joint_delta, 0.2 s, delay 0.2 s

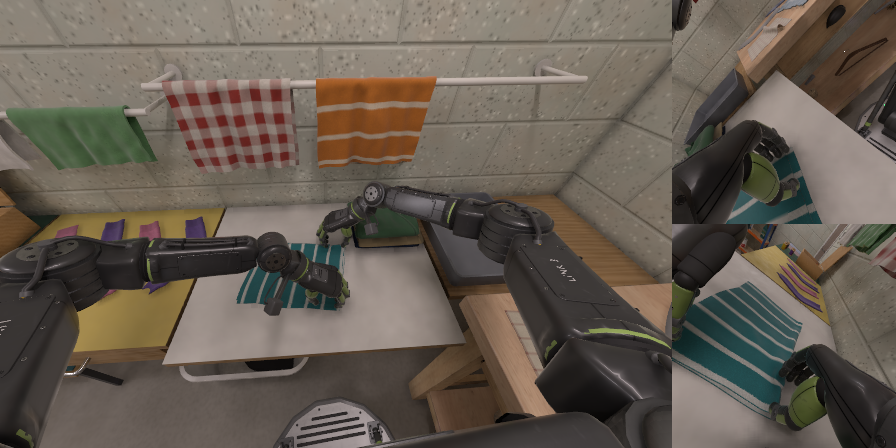R joints 75 28 -94 65 116 -47 -56, 565 -72 32, 1 5 -100, 21 98 6, 39, tips 15 20 124, 21 74 125, 4 74 125, -12 74 121, -27 76 110. L joints 79 27 -104 103 92 -40 -32, 376 -25 29, 5 0 -100, 19 98 1, 39, tips 15 -20 124, 21 -74 126, 4 -74 125, -13 -74 121, -28 -77 109. Torso joints 436. Base. Head -8 45. Camera 105 -12 588, 70 -10 -71, -14 -99 0

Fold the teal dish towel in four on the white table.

R489496504488500502488501t500500500i500499500m500499500r500500500l500500500 L491502495501480515498499t500500500i500501500m500500500r500500500l500501500 B500500500 E499500
